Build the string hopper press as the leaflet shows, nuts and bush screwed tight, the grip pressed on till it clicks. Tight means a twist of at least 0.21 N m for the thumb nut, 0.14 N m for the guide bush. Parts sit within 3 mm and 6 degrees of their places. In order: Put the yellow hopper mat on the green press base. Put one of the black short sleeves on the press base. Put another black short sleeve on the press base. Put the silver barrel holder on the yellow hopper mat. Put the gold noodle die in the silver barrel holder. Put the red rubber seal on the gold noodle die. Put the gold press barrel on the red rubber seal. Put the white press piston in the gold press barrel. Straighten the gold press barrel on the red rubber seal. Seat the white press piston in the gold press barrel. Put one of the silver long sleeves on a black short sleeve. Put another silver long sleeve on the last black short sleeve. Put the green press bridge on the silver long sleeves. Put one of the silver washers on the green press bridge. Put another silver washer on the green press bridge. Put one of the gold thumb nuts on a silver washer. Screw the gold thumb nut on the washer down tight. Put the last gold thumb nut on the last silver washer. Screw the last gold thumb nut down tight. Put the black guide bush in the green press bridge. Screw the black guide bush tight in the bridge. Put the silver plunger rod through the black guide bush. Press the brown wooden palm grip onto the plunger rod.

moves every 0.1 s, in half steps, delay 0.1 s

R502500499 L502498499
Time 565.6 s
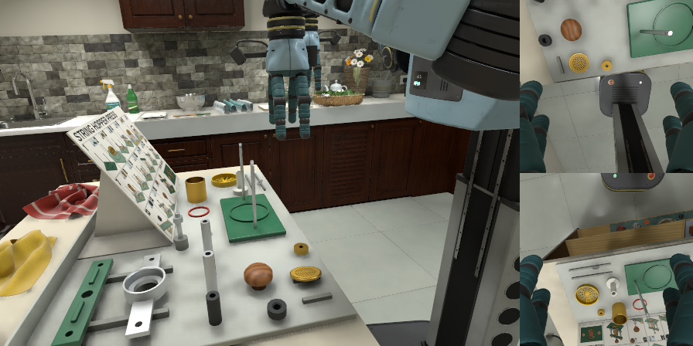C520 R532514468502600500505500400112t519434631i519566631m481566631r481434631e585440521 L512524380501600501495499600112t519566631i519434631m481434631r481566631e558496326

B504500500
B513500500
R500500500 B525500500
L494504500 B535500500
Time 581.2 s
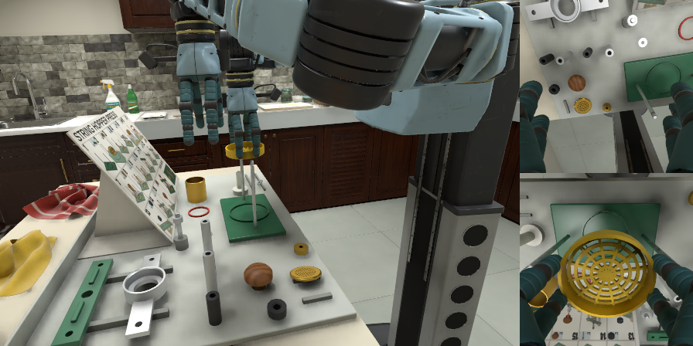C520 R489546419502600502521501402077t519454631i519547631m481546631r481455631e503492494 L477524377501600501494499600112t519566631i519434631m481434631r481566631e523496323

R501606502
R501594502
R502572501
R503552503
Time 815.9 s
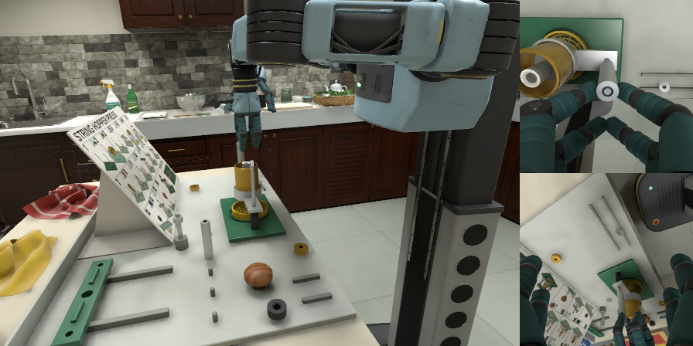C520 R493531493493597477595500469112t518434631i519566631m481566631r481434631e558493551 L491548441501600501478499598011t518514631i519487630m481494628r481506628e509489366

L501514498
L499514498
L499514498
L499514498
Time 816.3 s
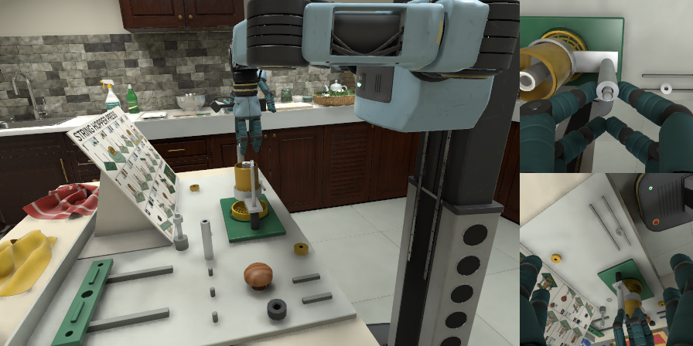C520 R493531493493597477595500469112t518434631i519566631m481566631r481434631e558493551 L491550441501600501478499598011t519514630i519487630m481494627r481506627e509490366

L499514498
L499514498
L499510498
L499506498
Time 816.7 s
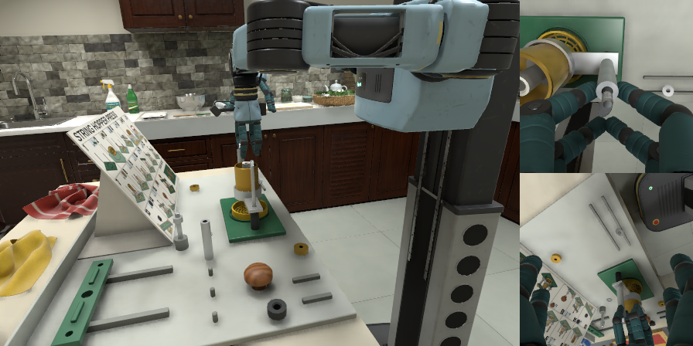C520 R493531493493597477595500469112t518434631i519566631m481566631r481434631e558493551 L491553441501600501478499598011t519514630i519487630m481494627r481506627e509491367

hold
hold
hold
L501498498
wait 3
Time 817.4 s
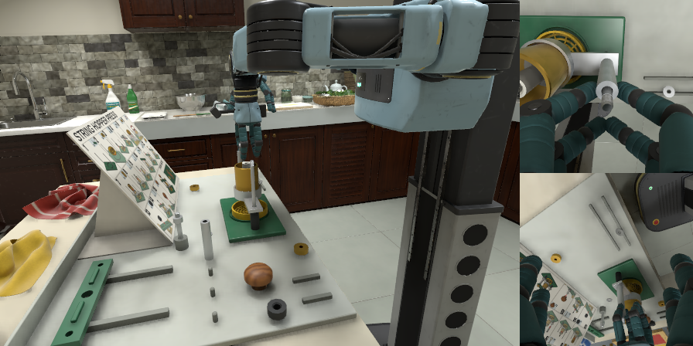C520 R493531493493597477595500469112t518434631i519566631m481566631r481434631e558493551 L491554441501600501478499598011t519514630i519487630m481494627r481506627e509492367

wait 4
L501500498t500493497i500512495m500504498r500496498
Lt500498499i500504498m500501499r500499499
Lt500501500i500499500m500499500r500501500
L501500498t500503500i500497500m500497500r500503500
Lt500505500i500495500m500495500r500505500
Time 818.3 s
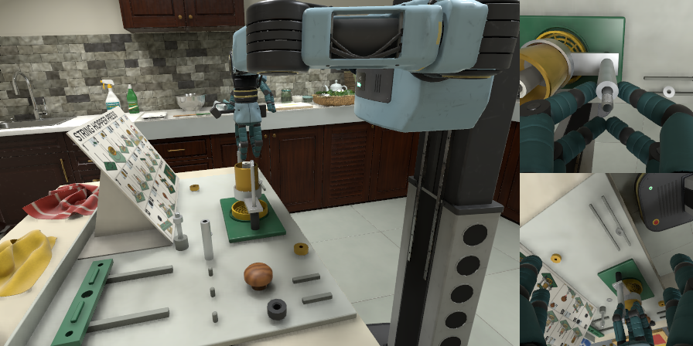C520 R493531493493597477595500469112t518434631i519566631m481566631r481434631e558493551 L491554441501600501478499598014t519516630i519485630m481492628r481507628e509492367

L503500497t500511500i500488500m500486502r500514502
Lt500509501i500490501m500486503r500515503
Lm500488503r500513503
Lm500492502r500508502
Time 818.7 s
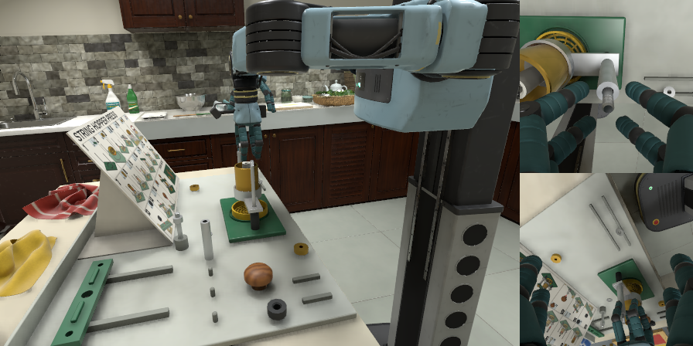C520 R493531493493597477595500469112t518434631i519566631m481566631r481434631e558493551 L491554440501600501478499598034t519526631i519476631m481480630r481520630e509492366

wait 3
Lr500501500
hold
hold
L501480498
L499458498
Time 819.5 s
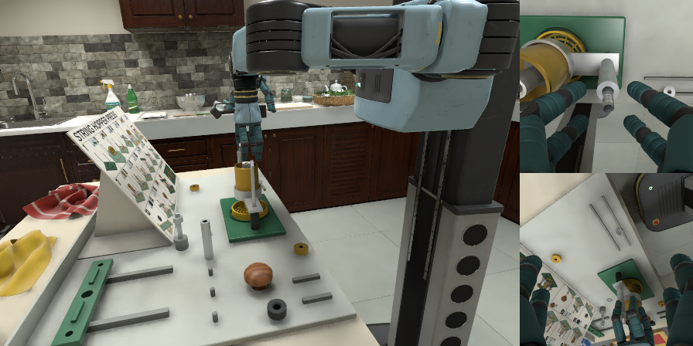C520 R493531493493597477595500469112t518434631i519566631m481566631r481434631e558493551 L492554440501600501478499598036t519526631i519474631m481475631r481526631e509491366

L499426498
L501406496
L500402484
L497414466
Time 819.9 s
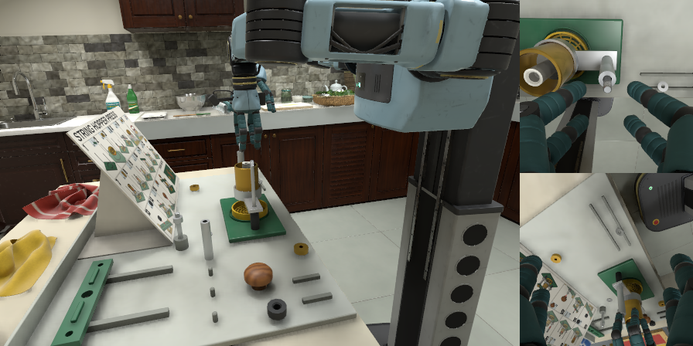C520 R493531493493597477595500469112t518434631i519566631m481566631r481434631e558493551 L491544440501600501478499598036t519526631i519474631m481475631r481526631e509487366

L489442441
L481466418
L476488399
L473498391
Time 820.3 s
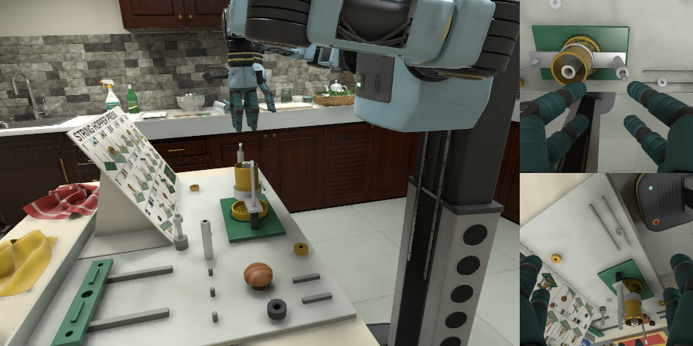C520 R493531493493597477595500469112t518434631i519566631m481566631r481434631e558493551 L489532430500600501478499598036t519526631i519474631m481475631r481526631e511482355

L476504386
L478504386
L478504384
L476502384
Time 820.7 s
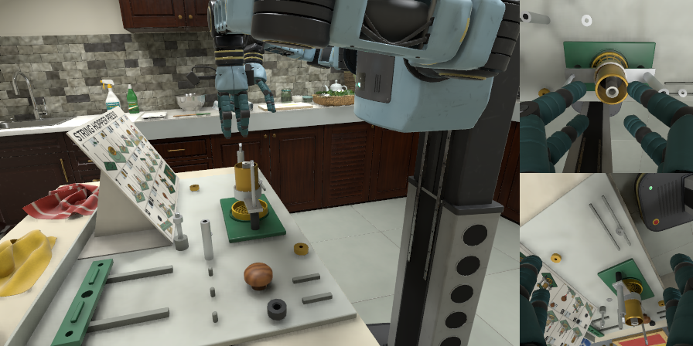C520 R493531493493597477595500469112t518434631i519566631m481566631r481434631e558493551 L485532414500600502478498598036t519526631i519474631m481475631r481526631e514484343

L473502383
L473504383
L475510391
L479518402
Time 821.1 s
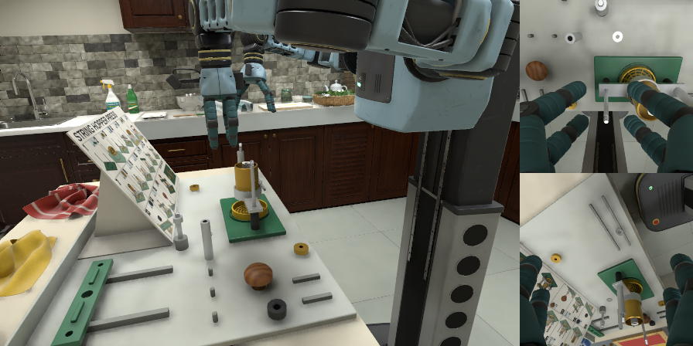C520 R493531493493597477595500469112t518434631i519566631m481566631r481434631e558493551 L480533395501600502478498598036t519526631i519474631m481475631r481526631e520485329

L483542424
L485566448
L492592473e507530488
L499606490
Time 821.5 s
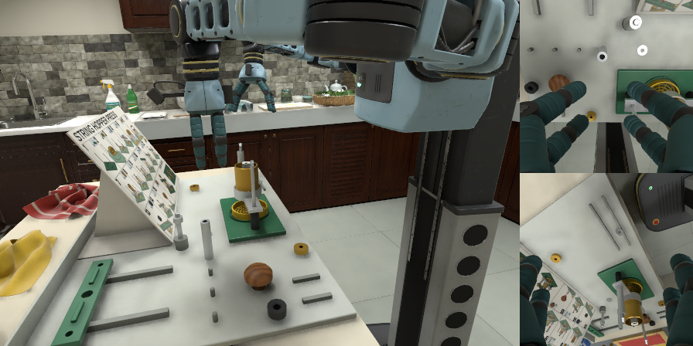C520 R493531493493597477595500469112t518434631i519566631m481566631r481434631e558493551 L477539381501600502478499598036t519526631i519474631m481475631r481526631e525489322

L503604497
L506592500
L504570501
L504548501
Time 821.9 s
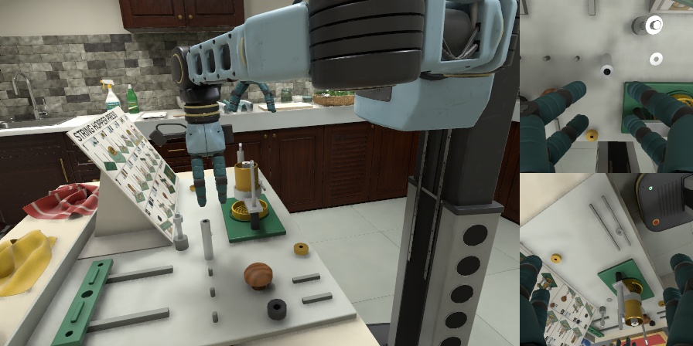C520 R493531493493597477595500469112t518434631i519566631m481566631r481434631e558492551 L476556379501600501478499598036t519526631i519474631m481475631r481526631e525495321

L504528499
hold
hold
hold
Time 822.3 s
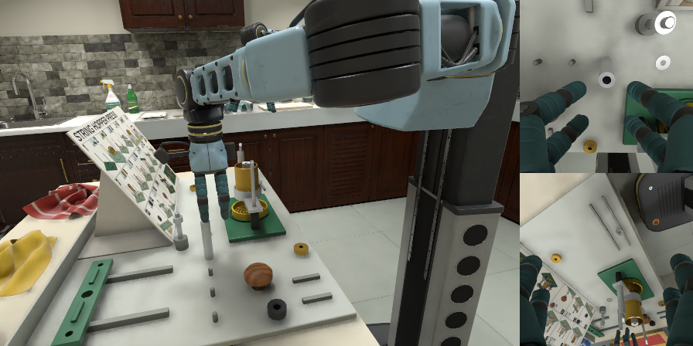C520 R493531493493597477595500469112t518434631i519566631m481566631r481434631e558492551 L476563380501600501478499598036t519526631i519474631m481475631r481526631e525497322

hold
Re494512500 L502504499t500499500i500501500r500499500
L500510500m500501500
L499520498t500496499i500506499m500506499r500494499
L499524498t500496500i500504500m500504500r500496500
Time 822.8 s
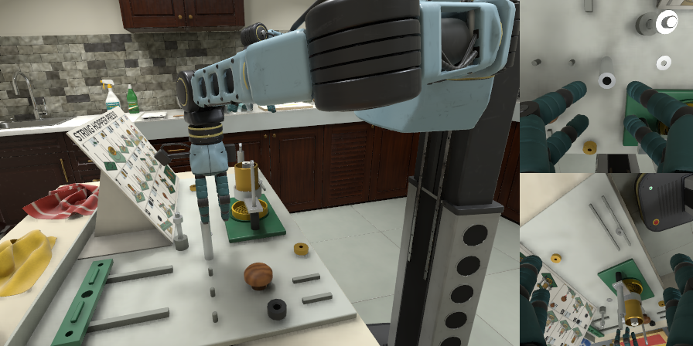C520 R493531493493597477595500469112t518434631i519566631m481566631r481434631e558493551 L476564380501600501478499598035t519526631i519475631m481475631r481525631e525499322

L501528498t500496499i500506499m500505499r500495499
L501524498t500498500i500501500m500501500r500499500
L501518498t500497499i500505499m500505499r500495499
L502512499t500501500i500499500m500499500r500501500
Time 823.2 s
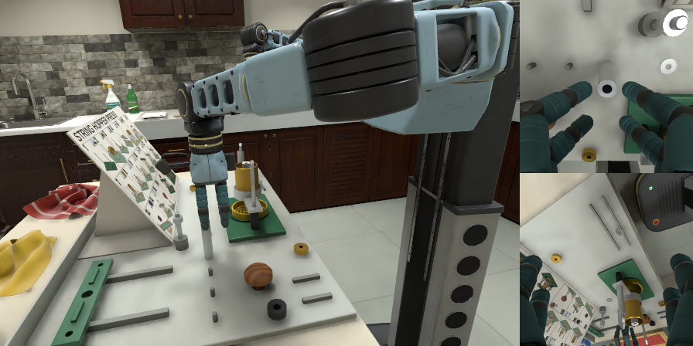C520 R493531493493597477595500469112t518434631i519566631m481566631r481434631e558494551 L476569379501600501478499598026t519521631i519480631m481479631r481521631e525501322

L502508499t500500501m500499501r500501501
Lm500498501r500502501
hold
hold
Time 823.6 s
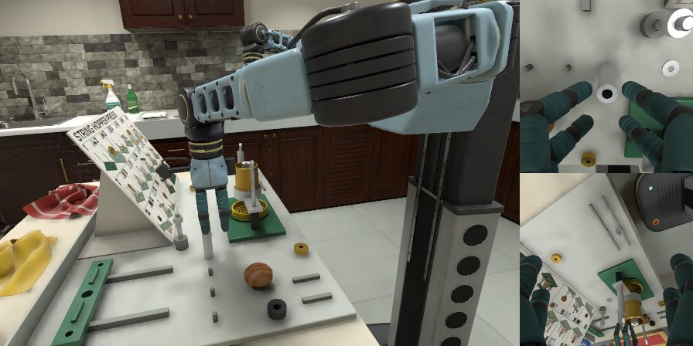C520 R493531493493597477595500469112t518434631i519566631m481566631r481434631e558494551 L476570380501600501478499598026t519521632i519479631m481479631r481521631e525501322

L502498499
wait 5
Lt500494500i500504501m500505500r500495500
hold
Lt500494500m500506500r500495500
Lt500494500i500506500m500506500r500495500
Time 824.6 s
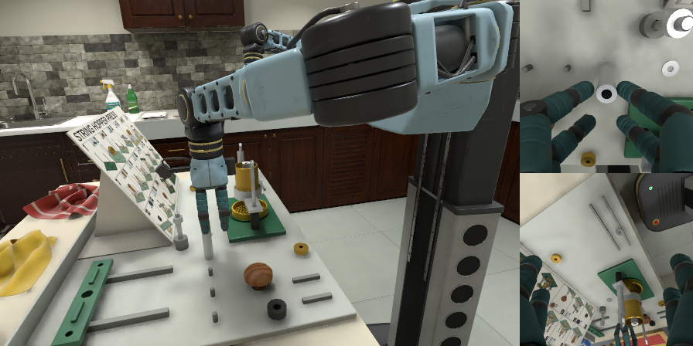C520 R493531493493597477595500469112t518434631i519566631m481566631r481434631e558494551 L476570380501600501478499598018t519516632i519482631m481483631r481517631e525501322

Lt500494500i500506500m500506500r500495500
Lt500499500i500501500m500506500r500495500
L502500499t500500499i500501499m500506500r500495500
Lm500506500r500495500
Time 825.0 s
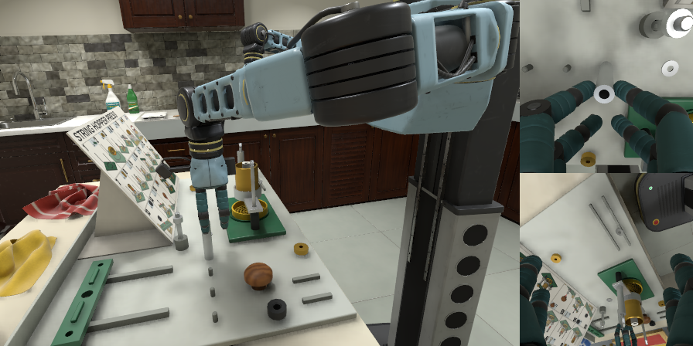C520 R493531493493597477595500469112t518434631i519566631m481566631r481434631e558494551 L476570380501600501478499598015t519514632i519482632m481489631r481512631e525501322

Lm500506500r500495500
Lr500495500
L502498499t500496498i500505498m500503498r500497498
Lt500493498i500510497m500508496r500492496
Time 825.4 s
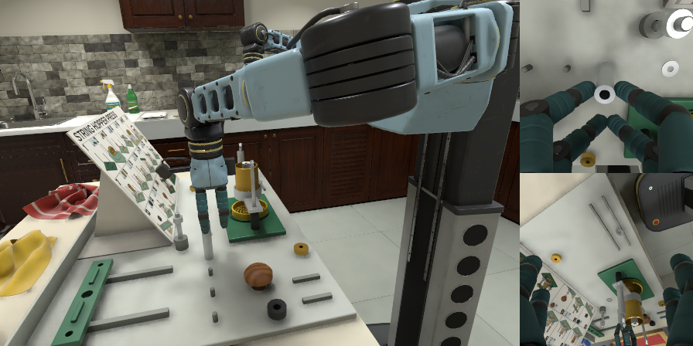C520 R493531493493597477595500469112t518434631i519566631m481566631r481434631e558494551 L476570380501600501478499598015t519514631i519483632m481494632r481508632e525501322

Lt500493497i500511496m500509495
Li500511496r500492496
Li500511496r500492496
Lt500494498
Lt500493498i500512496m500509496r500491496
L502494499
L502488499m500509495
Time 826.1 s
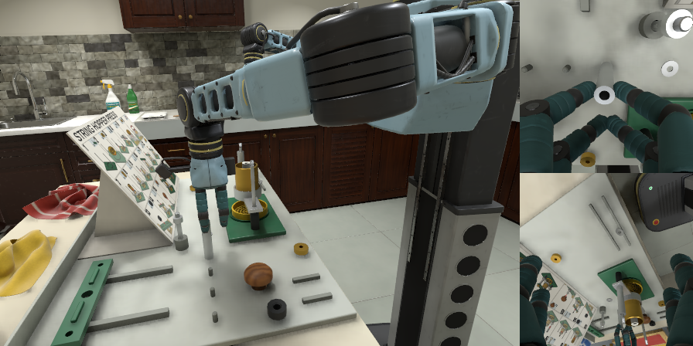C520 R493531493493597477595500469112t518434631i519566631m481566631r481434631e558494551 L476570380501600501478499598013t519513631i519484631m481495631r481507630e525501322

L502482499t500492497i500512495m500510495r500490495
L504476499i500513495
L504474499
L501472498r500489495
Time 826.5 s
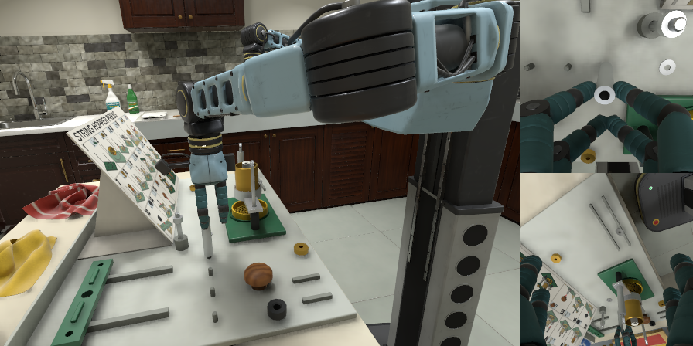C520 R493531493493597477595500469112t518434631i519566631m481566631r481434631e558494551 L476567380501600501478499598012t519513631i519484631m481495630r481507630e525500322

L501466498i500514495m500511495
L503456497t500491497
L508436500m500511494
L508416500t500491496m500512494r500488494
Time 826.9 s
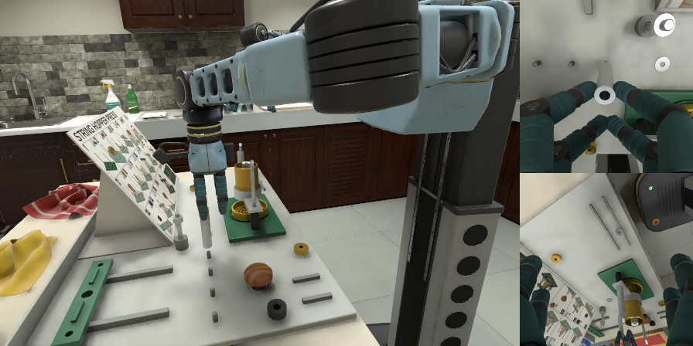C520 R493531493493597477595500469112t518434631i519566631m481566631r481434631e558494551 L476561380501600501478499598012t519513631i519484631m481495630r481507630e525497321

L510404497t500490496i500516494m500513493r500487494
L510398497i500517493m500514493r500486493
L510398497i500518493
L508398500
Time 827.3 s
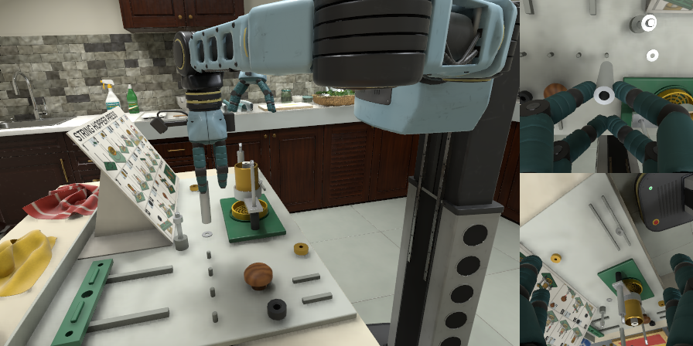C520 R493531493493597477595500469112t518434631i519566631m481566631r481434631e558494551 L477547380500600501478499598012t519512631i519484631m481495630r481507630e526493320

L512402505e498458509
L516410514
L530426531
L545442548
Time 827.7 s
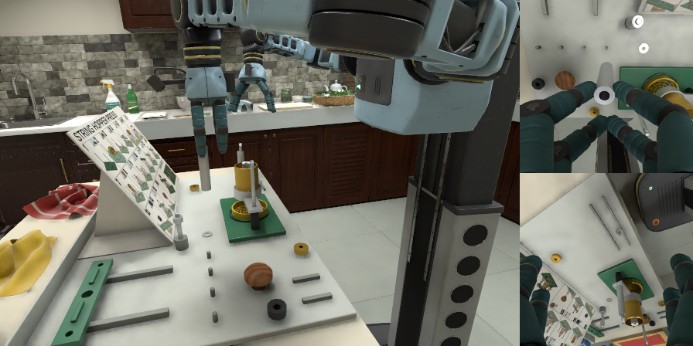C520 R493531493493597477595500469112t518434631i519566631m481566631r481434631e558494551 L479531380500600501478499598012t519512631i519484631m481496630r481507630e526486321

L555458563
L561466570
L564474571
L565484569
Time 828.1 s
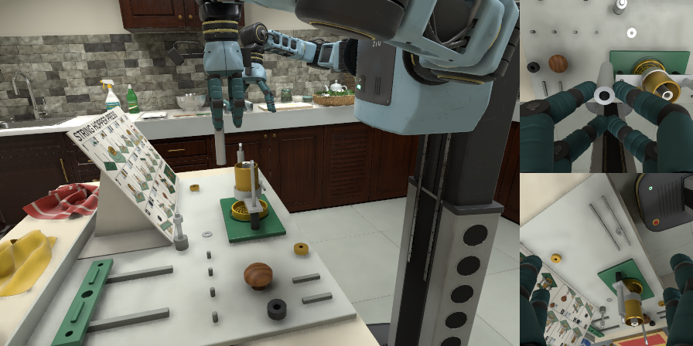C520 R493531493493597477595500469112t518434631i519566631m481566631r481434631e558494551 L488522391500600501478499598012t519512631i519484631m481496630r481507630e523481326

L559498556
L551514540
L538524523
L527526509
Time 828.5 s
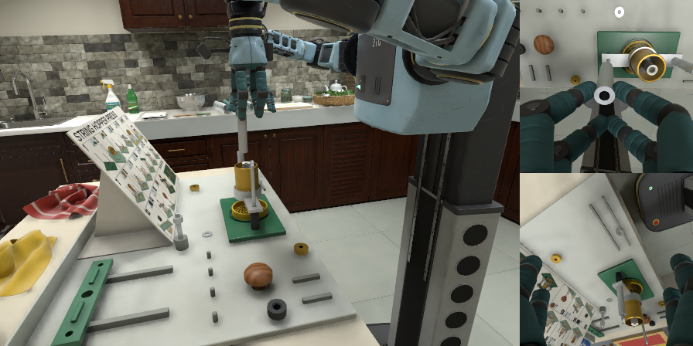C520 R493531493493597477595500469112t518434631i519566631m481566631r481434631e558494551 L496521400500600501478500598012t519512631i519484631m481496630r481507630e521480330

L517518501
hold
L504502499
hold
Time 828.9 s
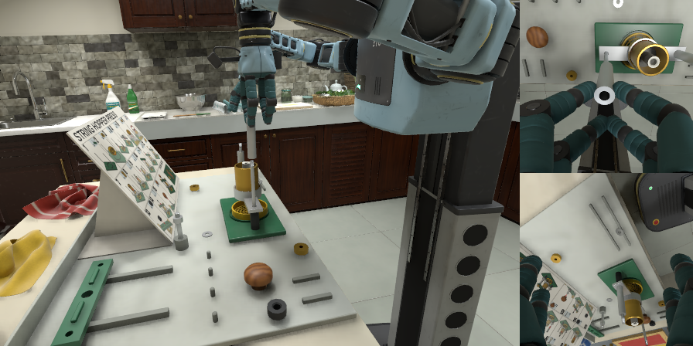C520 R493531493493597477595500469112t518434631i519566631m481566631r481434631e558494551 L499525402501600501478499598012t519512631i519484631m481496630r481507630e521481330

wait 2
L501498496
L500500494
hold
L501504498
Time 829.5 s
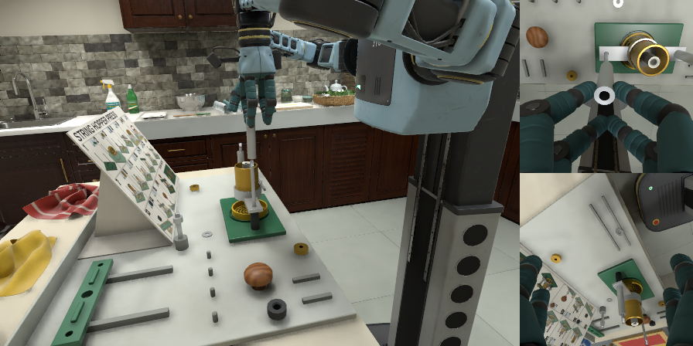C520 R493531493493597477595500469112t518434631i519566631m481566631r481434631e558494551 L499525401501600501478499598012t519512631i519484631m481496630r481507630e521482329

L502508499
L502512499
L501512498
L503512497
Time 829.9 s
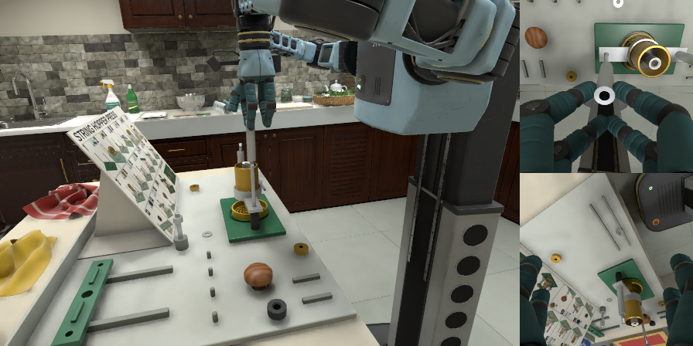C520 R493531493493597477595500469112t518434631i519566631m481566631r481434631e558494551 L499526402501600501478499598012t519512631i519484631m481496630r481507630e521482329

L503514497
L504514499
L502514499
L502514499
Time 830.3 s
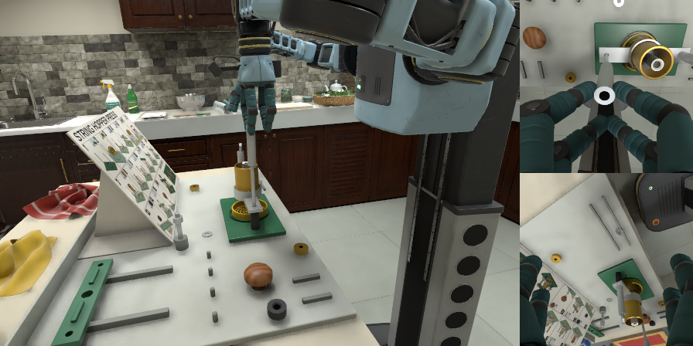C520 R493531493493597477595500469112t518434631i519566631m481566631r481434631e558494551 L499529401501600501478499598012t519512631i519484631m481496630r481507630e521483329

L501514498
L501514498
L501514498
L502514499
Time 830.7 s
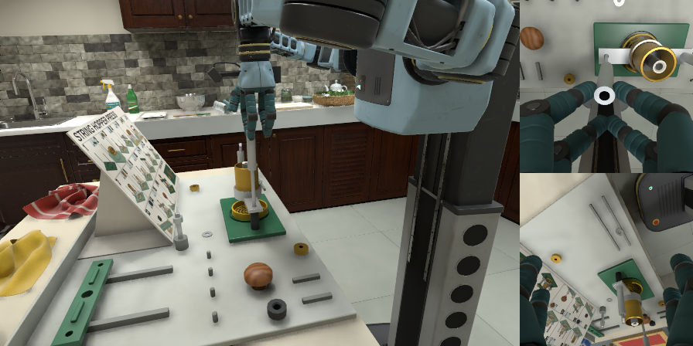C520 R493531493493597477595500469112t518434631i519566631m481566631r481434631e558494551 L499532402501600501478499598012t519512631i519484631m481496630r481507630e521485329

L502514499
L502514499
L502514499
L503514497
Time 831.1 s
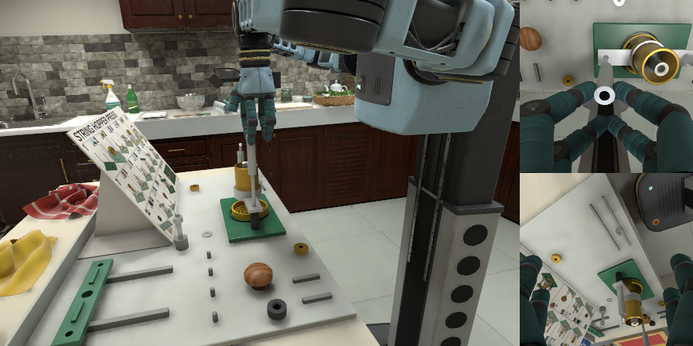C520 R493531493493597477595500469112t518434631i519566631m481566631r481434631e558494551 L499534402501600501478499598012t519512631i519484631m481496630r481507630e520486329

L503512497
L501512498
L502512499
L502514499
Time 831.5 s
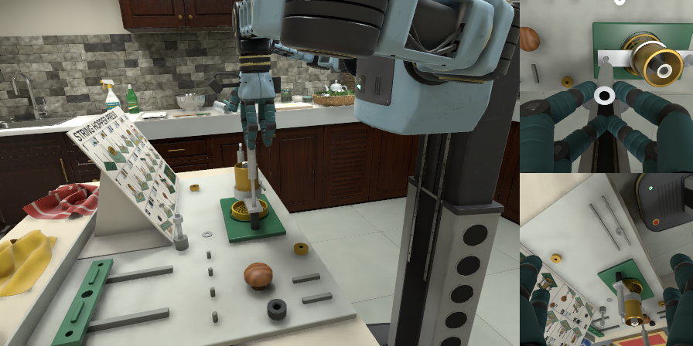C520 R493531493493597477595500469112t518434631i519566631m481566631r481434631e558494551 L499536402501600501478499598012t519512631i519484631m481496630r481507630e520487329

L502514499
L502514499
L502514499
L501514498
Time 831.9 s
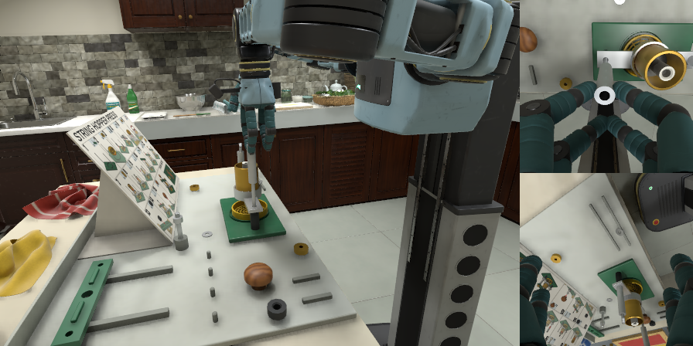C520 R493531493493597477595500469112t518434631i519566631m481566631r481434631e558494551 L499539402501600501478499598012t519512631i519484631m481496630r481507630e520488329

L501514498
L501514498
L504514499
L502514499
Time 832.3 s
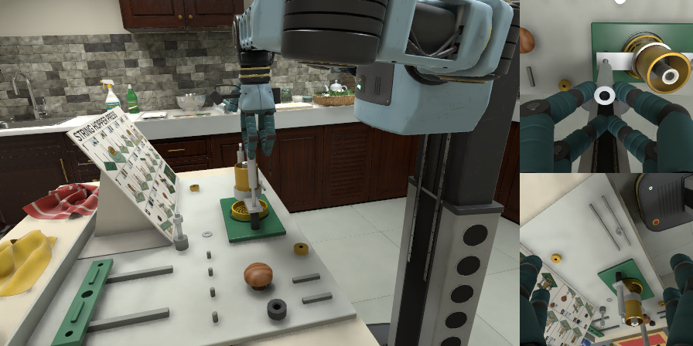C520 R493531493493597477595500469112t518434631i519566631m481566631r481434631e558494551 L498541402501600501478499598012t519512631i519484631m481496630r481507630e520489329

L502514499
L502514499
L504514499
L502514499
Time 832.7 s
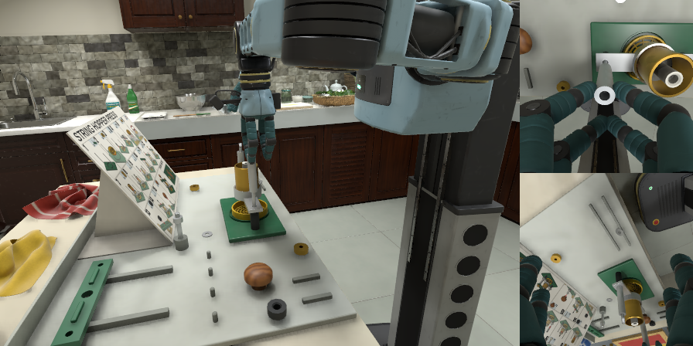C520 R493531493493597477595500469112t518434631i519566631m481566631r481434631e558494551 L499544402501600501478499598012t519512631i519484631m481496630r481507630e520490329

L501514498
L501514498
L501514498
L502514499
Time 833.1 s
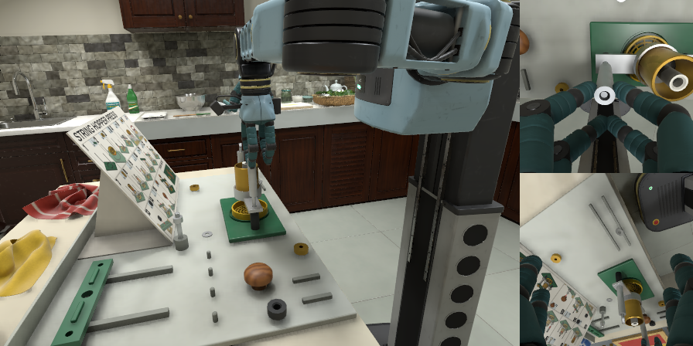C520 R493531493493597477595500469112t518434631i519566631m481566631r481434631e558494551 L499547402501600501478499598012t519512631i519484631m481496630r481507630e520491329

L502512499
L502512499
L502514499
L502514499
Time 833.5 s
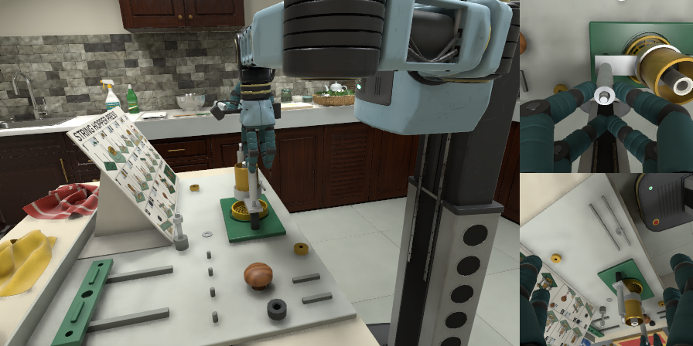C520 R493531493493597477595500469112t518434631i519566631m481566631r481434631e558494551 L499549402501600501478499598012t519512631i519484631m481496630r481507630e520492329

L502514499
L502514499
L502514499
L501514498
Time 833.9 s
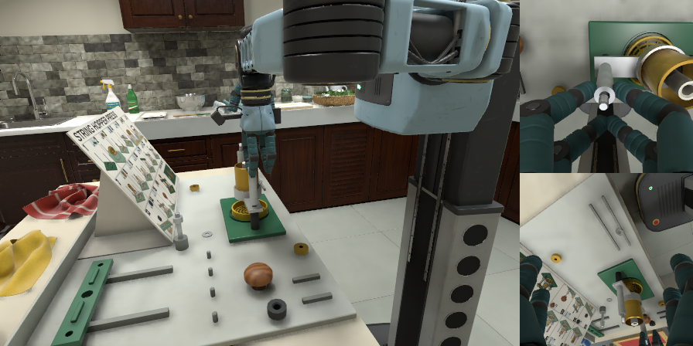C520 R493531493493597477595500469112t518434631i519566631m481566631r481434631e558494551 L499551402501600501478499598012t519512631i519484631m481496630r481507630e520493329

L501514498
L502512499
L504508499
L501498498
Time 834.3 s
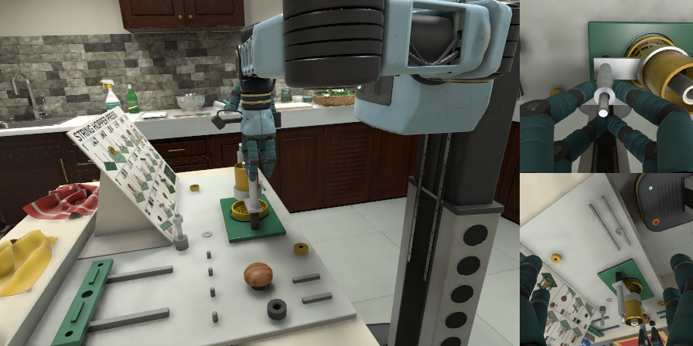C520 R493531493493597477595500469112t518434631i519566631m481566631r481434631e558494551 L499553402500600501478499598011t519512631i519484631m481496630r481507630e520494329

hold
hold
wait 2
Lt500495498i500509497m500507497r500493497
Lt500499500i500500499m500501500r500501500
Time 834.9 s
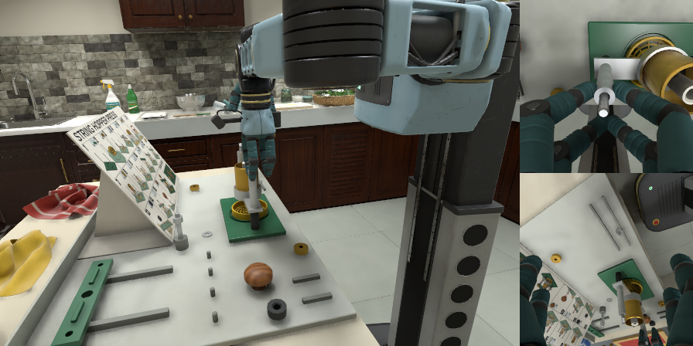C520 R493531493493597477595500469112t518434631i519566631m481566631r481434631e558494551 L498553402501600501478499598012t519512631i519484631m481495630r481507630e520494329

Lt500502500i500498500m500498500r500502500
Lt500504500i500496500m500496500r500504500
Lt500511500i500491500m500484500r500513500
Lt500514500i500488500m500481500r500516500
Lt500509500i500493500
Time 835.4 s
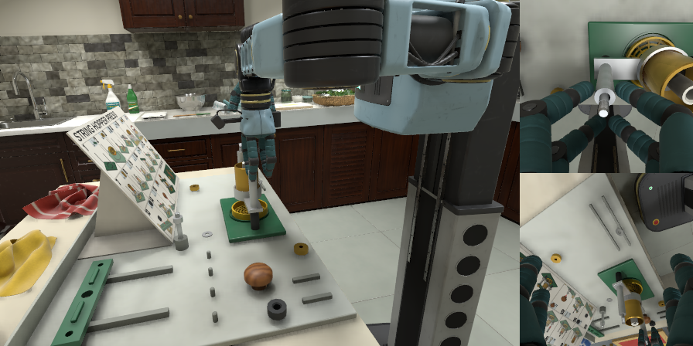C520 R493531493493597477595500469112t518434631i519566631m481566631r481434631e558494551 L498553402501600501478499598026t519520631i519478631m481487631r481515631e520494329

Li500498500m500491500r500508500
hold
hold
hold
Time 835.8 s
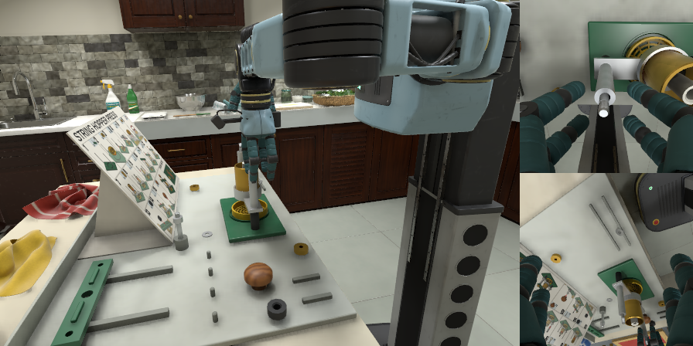C520 R493531493493597477595500469112t518434631i519566631m481566631r481434631e558494551 L498553402501600501478499598037t519526631i519473631m481475631r481525631e520494329

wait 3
L502480499m500499500r500501500
L502458499t500501500i500499499m500498500r500502500
L502428499
L501412496t500502500i500498500m500498500r500502500
L496412487500506500500i500499500
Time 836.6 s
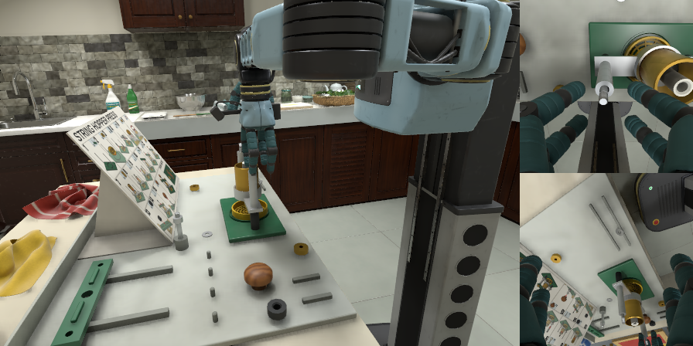C520 R493531493493597477595500469112t518434631i519566631m481566631r481434631e558494551 L498547402501600501478499598038t519527631i519473631m481473631r481527631e520492329

L491428476500514500500t500502500i500498500m500498500r500502500
L485456461500526500500i500499500
L477478448500534500500t500502500i500498500m500498500r500502500
L472492437500540500500
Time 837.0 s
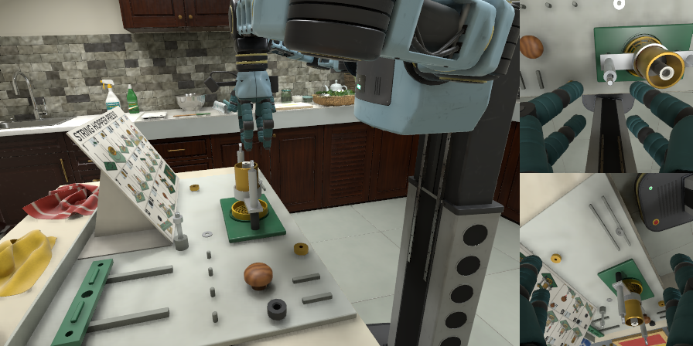C520 R493531493493597477595500469112t518434631i519566631m481566631r481434631e558494551 L497534399500600501485499599041t519529631i519471631m481472631r481528631e522487327

L469498434500542500500t500502500i500498500m500498500r500502500
L469502434498542501500
L469504434498542501500t500502500i500498500m500498500r500502500
L469504436498542501500
